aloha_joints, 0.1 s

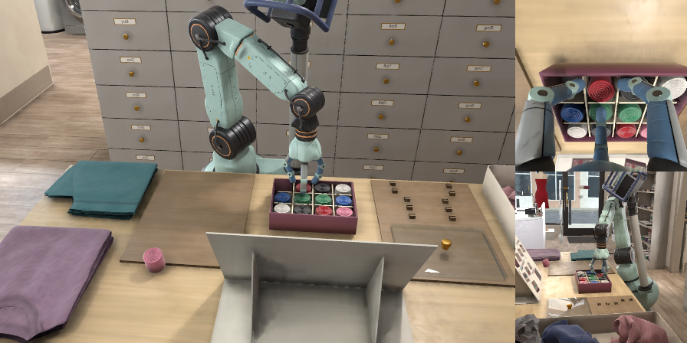R joints -58 -12 128 -13 58 4, 177 242 69, 0 0 -100, 49 87 0, 55, tips 0 -35 147, 31 18 146, -31 18 147. Torso joints 81. Base. Camera 1353 251 822, -85 -10 -52, -12 99 -1
[-1.018, -0.217, 2.236, -0.231, 1.012, 0.066, 0.38, 0.000, -0.035, 0.147, 0.031, 0.018, 0.146, -0.031, 0.018, 0.147, 0.081, 0.000, 0.000, 0.000]

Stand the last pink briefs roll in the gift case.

[-1.024, -0.224, 2.229, -0.229, 1.027, 0.068, 0.40, 0.000, -0.038, 0.147, 0.033, 0.019, 0.146, -0.033, 0.019, 0.147, 0.081, 0.000, 0.000, 0.000]
